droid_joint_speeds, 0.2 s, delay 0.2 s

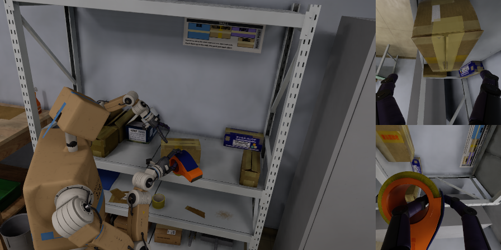R joints 38 4 -55 124 22 -56 16, 466 46 307, 81 58 5, -1 -7 100, 20, tips 0 -22 145, 0 14 146. L joints 84 73 -56 103 -71 -4 10, 510 414 217, 68 -24 -69, 32 95 -1, 126, tips 0 91 136, 0 -89 137. Torso joints 487. Base. Camera 121 -965 976, 31 85 -43, 95 -31 7

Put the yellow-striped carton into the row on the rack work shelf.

[0.00, 0.00, 0.00, 0.00, 0.00, 0.00, 0.00, 0.96, 0.000, 0.000, 0.000, 0.000, 0.000, 0.000, 0.01, -0.01, 0.00, -0.08, -0.03, 0.01, -0.02, 0.00, 0.000, 0.000, 0.000, 0.000, 0.000, 0.000, 0.000, 0.000, 0.000, 0.00]
